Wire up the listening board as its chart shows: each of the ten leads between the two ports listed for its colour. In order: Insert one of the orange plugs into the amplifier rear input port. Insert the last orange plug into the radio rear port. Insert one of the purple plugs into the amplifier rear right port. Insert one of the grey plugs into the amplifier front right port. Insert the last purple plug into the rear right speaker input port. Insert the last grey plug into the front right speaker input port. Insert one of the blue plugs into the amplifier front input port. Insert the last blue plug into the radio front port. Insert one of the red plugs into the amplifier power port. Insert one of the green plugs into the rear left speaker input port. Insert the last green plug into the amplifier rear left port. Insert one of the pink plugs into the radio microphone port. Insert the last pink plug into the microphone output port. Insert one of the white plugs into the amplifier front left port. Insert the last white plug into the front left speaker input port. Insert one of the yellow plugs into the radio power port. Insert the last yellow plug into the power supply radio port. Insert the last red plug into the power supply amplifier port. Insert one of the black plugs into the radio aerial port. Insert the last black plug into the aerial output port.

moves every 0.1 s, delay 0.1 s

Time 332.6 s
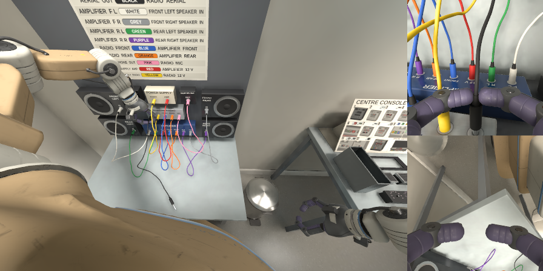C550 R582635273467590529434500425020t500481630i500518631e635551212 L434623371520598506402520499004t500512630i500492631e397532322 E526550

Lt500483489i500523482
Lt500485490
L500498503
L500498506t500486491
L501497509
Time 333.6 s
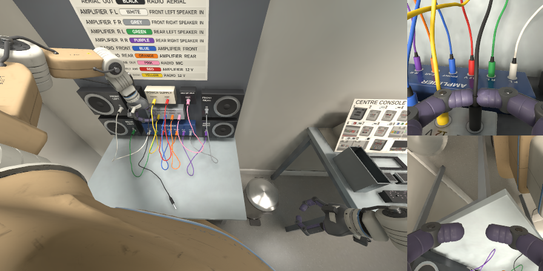C550 R582635274467590529434500425020t500481630i500518631e635551214 L433624375520598505402520499000t500509629i500493629e401532326 E526550

hold
hold
L501498503t500488492i500520486
L501497498t500495496i500510493
L499492489t500504500i500496499
L495485480500501499500t500506501i500492501
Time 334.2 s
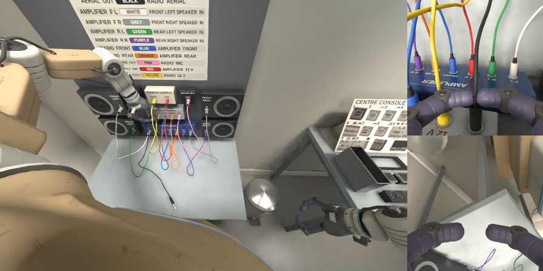C550 R582635274467590529434500425020t500481630i500518631e635551213 L434624374520598506402520499000t500509629i500493630e399532324 E526550

L485480471501509495500t500510502i500487501
L477480467502518491500t500508502i500490502
L479487466502527493500t500504501i500495501
L486496469502532498500
L494502472502535501500t500499499
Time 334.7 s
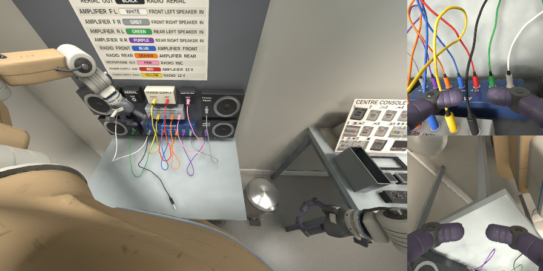C550 R582635274467590529434500425020t500481630i500518631e635551212 L426616360530595503407528524022t500520631i500481631e384533311 E526550

L498505472503535502500i500501500
L499509471503535501500
L499512469504535501500
L501516470505535500500
L502519471506535499500
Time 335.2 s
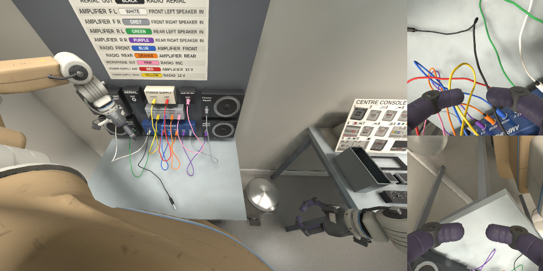C550 R582635274467590529434500425020t500481630i500518631e635551212 L424620344525596490442523578021t500519630i500482631e380535307 E526550

L503522472506534499500
L505524472506534498500
L508528470506535498500
L509531469506535498500
L513532467505535498500e509510510
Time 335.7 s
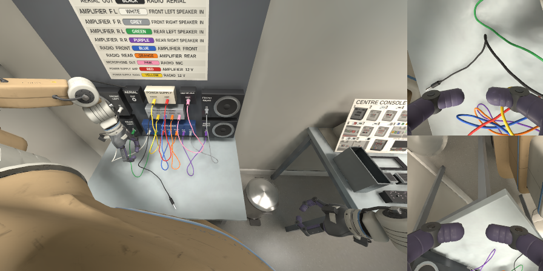C550 R582635274467590529434500425020t500481630i500518631e635551212 L426634329519597486504514599021t500519630i500482631e380538306 E526550

L517533465505535498500e513515514
L523534464505533498500e520520519
L529533465504529498500
L535531467504525498500
L539527471504520498500
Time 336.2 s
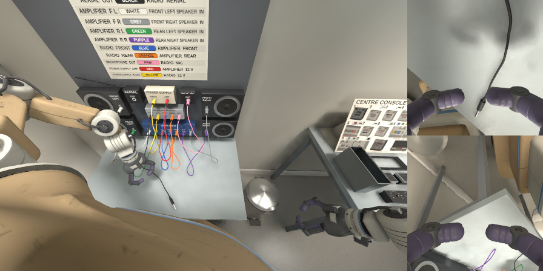C550 R582634274467590529434500425020t500481630i500518631e635550212 L437653310513598483563505578020t500519630i500482631e389547316 E526550

L541522475505516500500
L538518481505511501500
L530513486504507501500
L520508491
L510503495501501500500
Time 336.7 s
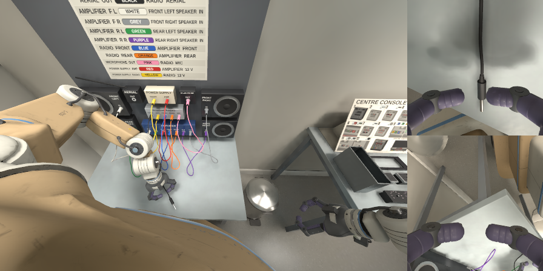C550 R581635274467590529434500425020t500481630i500518631e634550212 L457666298508599488582501558020t500519630i500482631e412562326 E526550

hold
hold
hold
hold
hold
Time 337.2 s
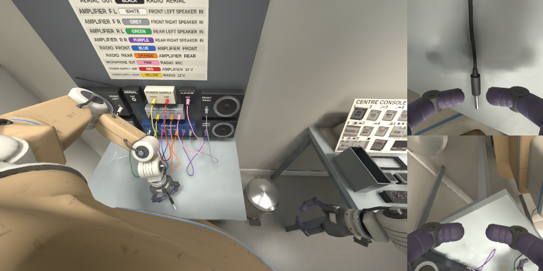C550 R582635274467590529434500425020t500481630i500518631e634550212 L460667297508599489582500557020t500519630i500482631e415563326 E526550

L499499500
L498500500
hold
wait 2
L503510495501500500500
L506522491
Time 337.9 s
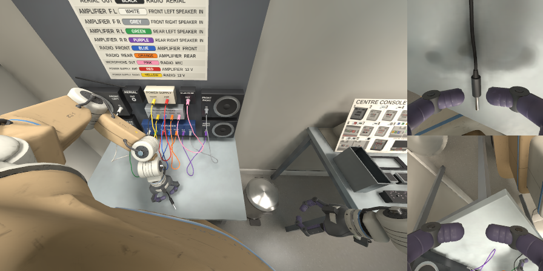C550 R582635274467590529434500425020t500481630i500518631e634550212 L459667297508599489582500557020t500519630i500482631e415563326 E526550

L505523493501500500500
L501517497i500501500
L499512499t500498499i500504498
L500507499t500501500i500501500
L500503499t500498500i500504499
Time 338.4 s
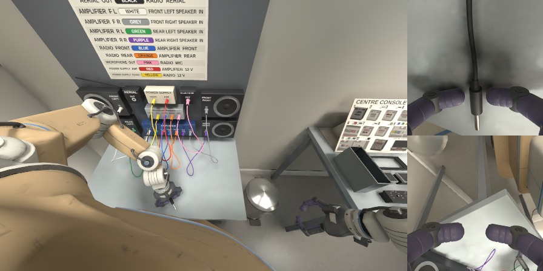C550 R581635274467590529434500425020t500481630i500518631e634550212 L461678295507599490582500557019t500518629i500483630e419571324 E526550

Lt500496499i500506498
Lt500492497i500512495
Lt500487494i500518489
Lt500487494i500518489
L498500499t500487494i500519489
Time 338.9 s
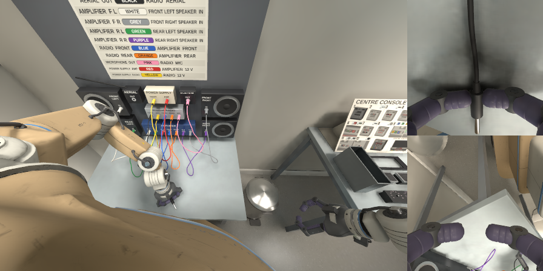C550 R581635274467590529434500425020t500481630i500518631e634551212 L461678295508599490582499557007t500514627i500490627e419572324 E526550

L498497499
L498493499t500487494
L499484499t500488494i500518489e500489505
L499474499t500492496i500514492
L500476500t500496498i500509496
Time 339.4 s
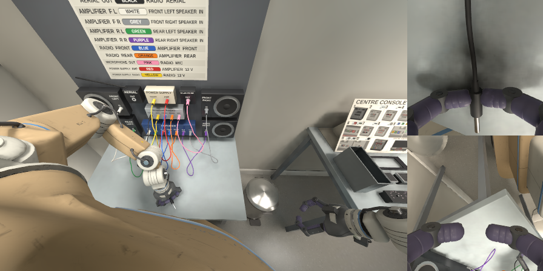C550 R582635274467590529434500425020t500481630i500518631e635551212 L461675295508599490582499557006t500512628i500489628e419570324 E526550

L500488500t500494496i500511494
Lt500494497i500510495
Lt500495497i500508496
L499499499
hold
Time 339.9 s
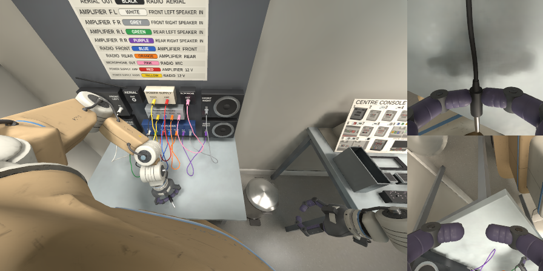C550 R582635274467590529434500425020t500481630i500518631e634551212 L461669295508599490582499557007t500513629i500490629e418566326 E526550

L498498499500499500500
L489493502499494501500t500492496i500510495
L477487507497488502500
L463481512495481504500
L453476518493474505500
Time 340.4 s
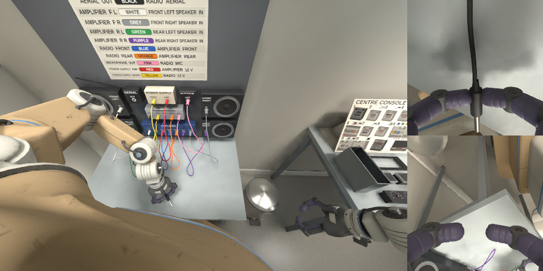C550 R581635274467590529434500425020t500481630i500518631e634551212 L456667297507599489576502565007t500513629i500489629e412563325 E526550

L452476524491469506500t500491495i500513493
L455476528490465506500t500490494i500515491
L460477532489464505500t500488493i500518489
L466477534488465503500t500487492i500520487
L471474536488465502500t500486491i500521486
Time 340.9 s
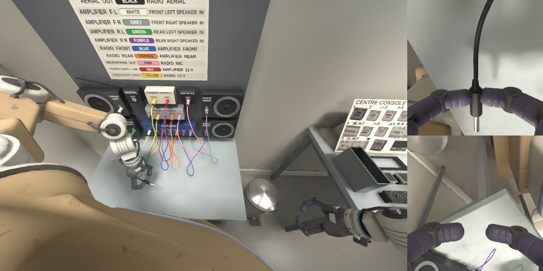C550 R582635274467590529434500425020t500481630i500518631e635551212 L432654310508597476527521594006t500512629i500489629e390548316 E526550

L475471538488465501500t500485490i500522484
L479467539489465500500i500522485
L484463539490464499500
L489460538492464498500
L493456538494464497500
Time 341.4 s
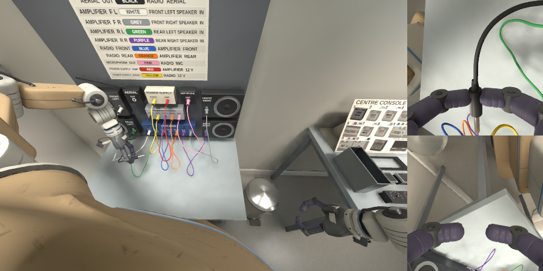C550 R582635274467590529434500425020t500481630i500518631e635551212 L420638331528591468464541584006t500512629i500489629e384542311 E526550

L497453535496466497500
L500451533497467497500
L502449530497467497500
L504450527497468498500
L505458527498469497500
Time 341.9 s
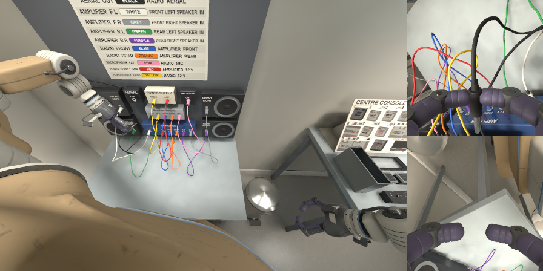C550 R582635274467590529434500425020t500481630i500518631e635551212 L419612351550586487424550541006t500512629i500489629e381537308 E526550

L506469527498472496500
L504484523499479496500
L503493520501485496500
L501497511
L500498502501498499500t500487492i500521486
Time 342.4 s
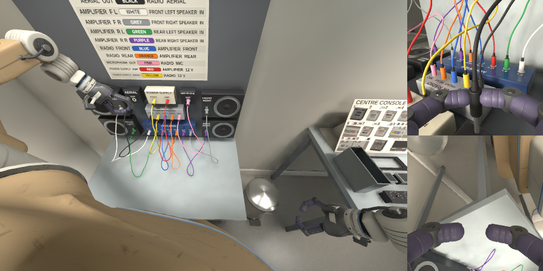C550 R582635274467590529434500425020t500481630i500518631e635551212 L421599366556582510417556502006t500512629i500489629e379536305 E526550

Lt500491495i500516491
Lt500494497i500511495
hold
Li500511494
L502498498
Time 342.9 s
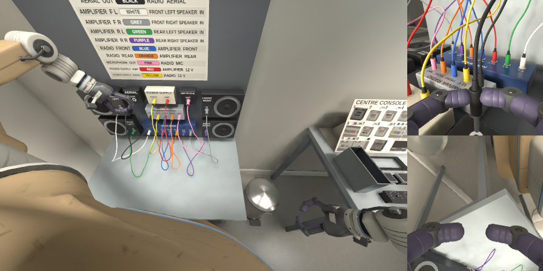C550 R582635274467590529434500425020t500481630i500518631e635551212 L421598367557582511418557501007t500512630i500489630e379536305 E526550

L502498497
hold
hold
hold
L501498504500501500500
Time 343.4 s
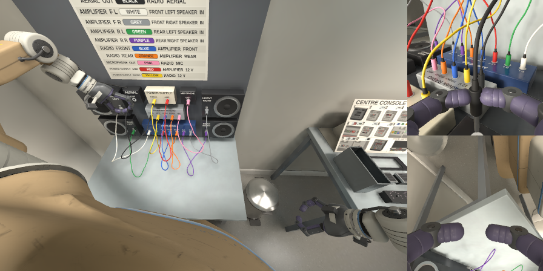C550 R582635274467590529434500425020t500481630i500518631e635551212 L421598366557582511418557501007t500512630i500489630e378536304 E526550

L501498509499502500500
L501498510
L501498509
L501498510
L501498511
